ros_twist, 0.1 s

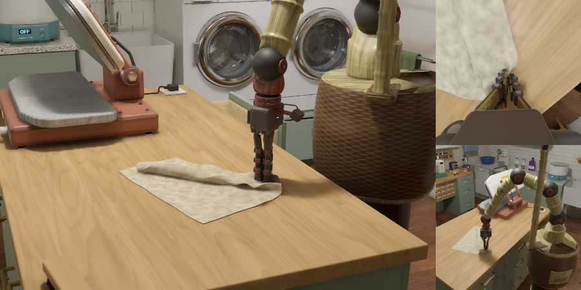R 190 515 921, 1 2 -100, -10 -99 -2, 2. Camera -306 1965 1505, 37 -87 -32, -92 -40 0

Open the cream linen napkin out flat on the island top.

twist: {linear: {x: 0.000, y: 0.000, z: 0.000}, angular: {x: 0.00, y: 0.00, z: 0.00}}
gripper: {position: 0.001}
